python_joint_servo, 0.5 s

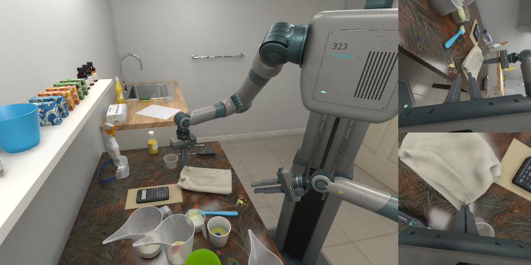R joints -38 26 40 106 41 -87 -87, 150 -616 837, 0 0 -100, 88 -48 0, 2. L joints 12 19 -93 110 -4 -32 102, 162 -216 881, 8 -86 -50, -4 -50 86, 20. Torso joints 932. Camera 862 -38 1508, -73 -50 -46, -56 83 0
right.servo_j([-0.663, 0.456, 0.701, 1.847, 0.719, -1.527, -1.523])
right.gripper.move(0.002)
left.servo_j([0.207, 0.323, -1.628, 1.917, -0.063, -0.554, 1.773])
left.gripper.move(0.020)
torso.move(0.932)

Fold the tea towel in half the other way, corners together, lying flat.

right.servo_j([-0.660, 0.466, 0.661, 1.870, 0.628, -1.558, -1.470])
right.gripper.move(0.000)
